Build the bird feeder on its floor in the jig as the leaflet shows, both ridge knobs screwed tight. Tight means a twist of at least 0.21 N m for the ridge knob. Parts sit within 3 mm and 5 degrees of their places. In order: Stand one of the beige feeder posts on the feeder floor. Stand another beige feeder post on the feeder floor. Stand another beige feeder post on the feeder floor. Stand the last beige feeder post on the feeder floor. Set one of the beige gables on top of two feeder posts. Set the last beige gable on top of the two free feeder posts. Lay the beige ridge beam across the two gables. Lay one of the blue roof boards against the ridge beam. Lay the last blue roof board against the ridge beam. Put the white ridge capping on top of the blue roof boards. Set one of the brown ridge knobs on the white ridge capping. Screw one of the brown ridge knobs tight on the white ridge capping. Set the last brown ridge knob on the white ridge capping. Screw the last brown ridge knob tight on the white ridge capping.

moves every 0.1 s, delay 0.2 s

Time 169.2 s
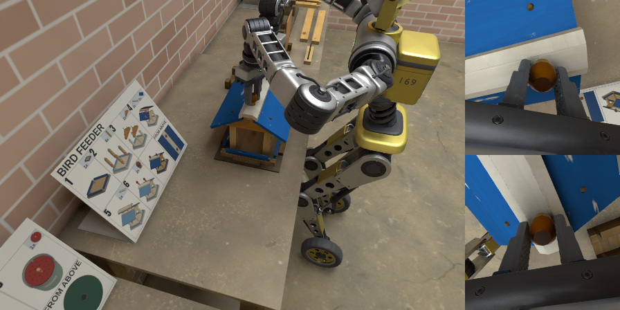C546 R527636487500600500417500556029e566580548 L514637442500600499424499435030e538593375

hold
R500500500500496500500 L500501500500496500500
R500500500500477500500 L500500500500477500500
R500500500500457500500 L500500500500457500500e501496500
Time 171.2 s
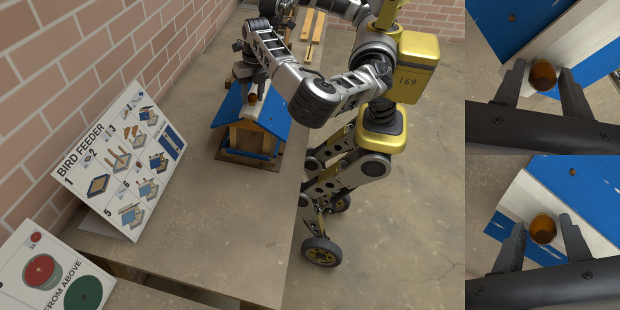C546 R527636487501600500566499425040e562592549 L514637442500600500590501544040e540589375

hold
R500500500
hold
L500500500500500500500
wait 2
R500500500500522500500 L500500500500522500500
R500500500500544500500 L500500500500545500500
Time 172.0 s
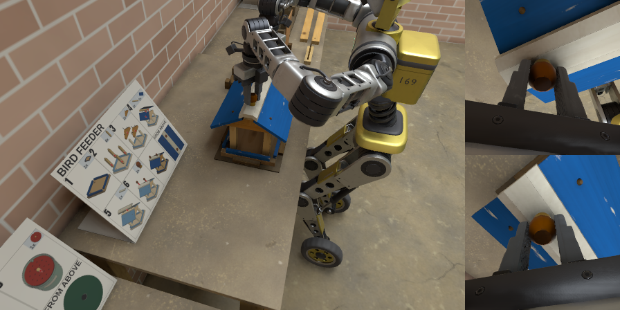C546 R527636487501600500578499438029e562593549 L514637442500600500581500559029e540588375

R500500500501552500500 L500500500500553500500
R500500500501553500500e502490500 L500500500500553500500e500501501
R500500500500553500500 L500500500500553500500
R500500501500553500500 L500500500500553500500
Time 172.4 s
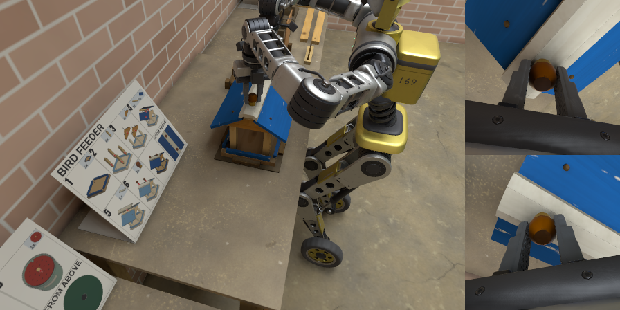C546 R527636487500600500536500407029e562592549 L514637442500600500600500509029e539590375

R500500500500553500500 L500499500500553500500
R500500500500553500500 L500499500500553500500e500499501
R500500500500553499500 L500499500499553500500
R500500501500553499500 L500499500499553500500
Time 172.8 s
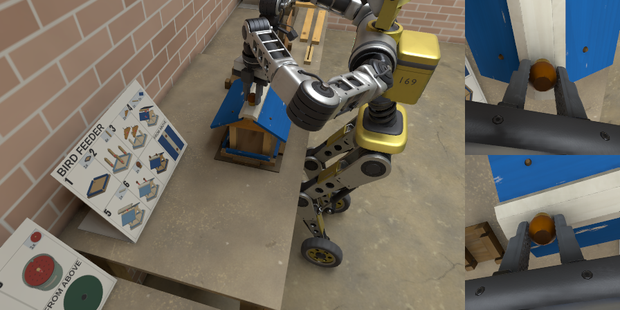C546 R527636487500600500457500410029e563588550 L514637442500600500575500434029e539591375

R500500500500553500500 L500499500500553500500
R500500500500554500500e504488498 L500499500500553500500
R500500500500553499500 L500499501500553500500
R500500500500553499500 L500499501500553500500e499500501
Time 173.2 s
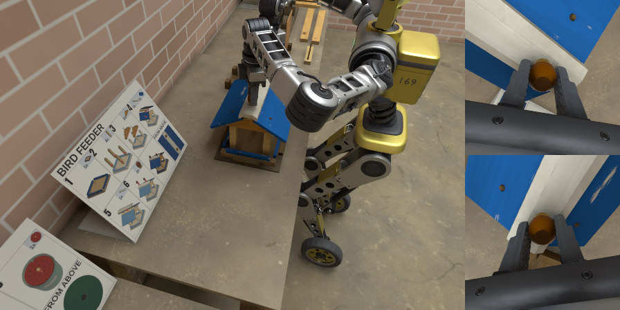C546 R527636487500600499405500469029e564585549 L514637442500600500505500400029e539592375

R500500500500553499500 L500499500500553500500
R501500500500549500514 L500499500500550500514
R501500500500531500511 L500499500500531500511
R500500501500511499500
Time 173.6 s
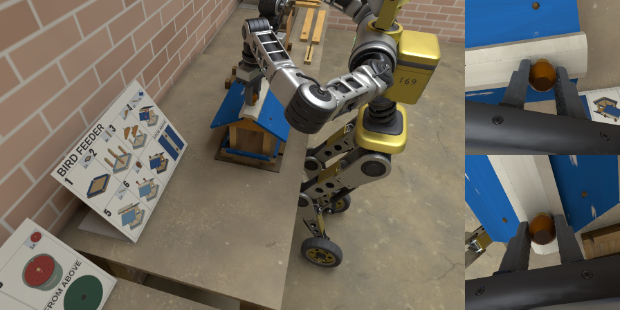C546 R527636487500600500412500547029e566580548 L514637442500600500431500428029e538593375

hold
R500500500500496500500 L500501500500497500500
R500500499500479500500 L500500500500480500500
R500500500500461500500 L500500500500461500500e502494500
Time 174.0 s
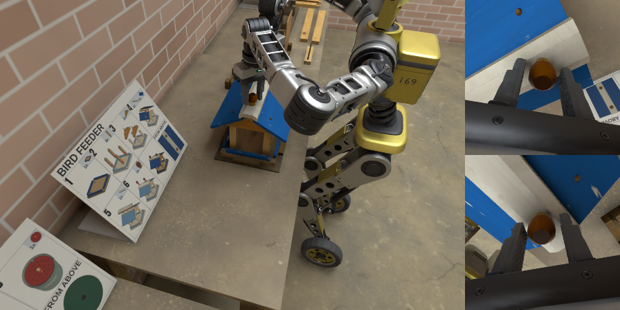C546 R527636487500600500428500570040e566579548 L514636442500600500414500449040e538594375

R500500500500454500500 L500500500500453500500
R501500500500453500500 L500500500500452500500
R500500500500452500500 L500500500500452500500
R500500500500452500500 L500500500500452500500
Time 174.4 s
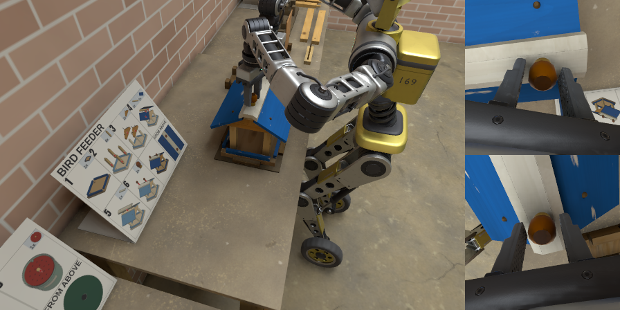C546 R527636487500600500404500528040e565582548 L514637442500600500448500415040e538592375

R500500500500452500500 L500500500500453500500e501496501
R500500500500452500500 L500500500500453500500
R500500500500452500500e499504501 L500500500500452501500
R500500500500452500500 L500500500500452501500
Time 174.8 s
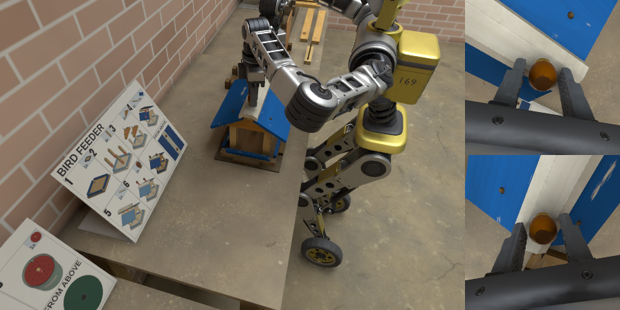C546 R527636487500600500406500465040e564586549 L514637442500600499509499400040e539591375

R500500500500452500500 L500500500500452500500
R500500500500456500460 L500500500501455500460e502496500
R500500500500473500500 L500500500500472500500
R500500500500490500500
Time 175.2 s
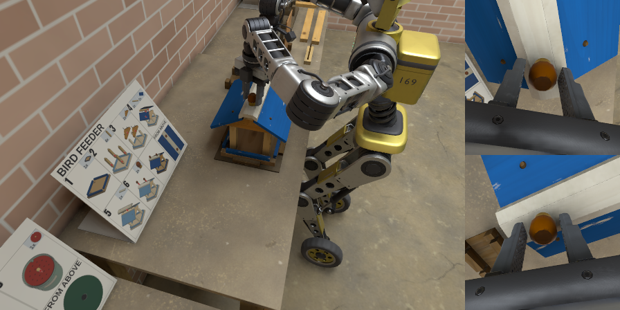C546 R527636487500600500462500407040e563588549 L514637442500600499579500439040e539591375

L500500500500499500500
R500500500500504500500 L500500500500503500500
R500500500500520500500 L500500500500519500500
R500500500500537500500 L500500500500537500500
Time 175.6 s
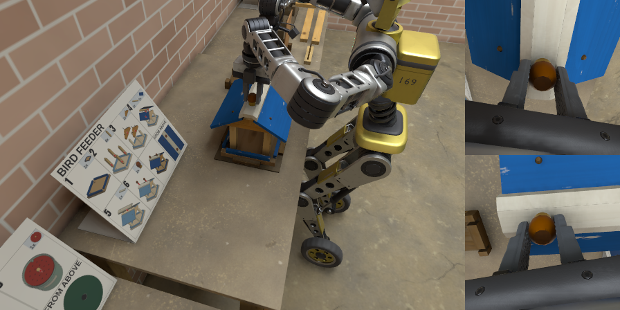C546 R527636487500600500487500401029e563589549 L514637442500600500592500460029e539590375

R500500500500544500500 L500500500500545500500
R500500500500545500500 L500500500500546500500
R500500500500546500500 L500500500500546500500e500500500
R500500500500544500500 L500500500500544500500
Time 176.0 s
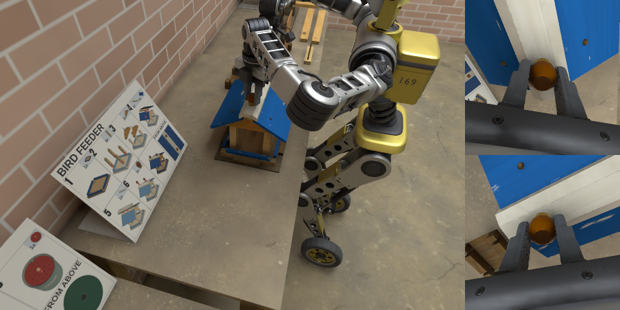C546 R527636487500600500443500418029e563588549 L514637442500600500564500423029e539591375

R500500500500536500500 L500499500499536500500
R500500500500528500500 L500499500499527500500
R500500500500524500500 L500499500500523500500
R500500500500523500500e502493498 L501500500499523500500
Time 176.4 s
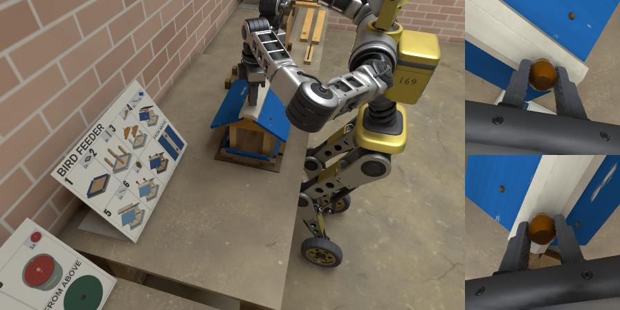C546 R527636487500600500406500467029e564585549 L514637442500600500506500400029e539592375

R500500500500523500500 L501500500499523500500
R500500500500523500500 L500500500500523500500
R500500500500524500500 L500500500499524500500e500498500
R499500500500522500500 L501500500499522500500
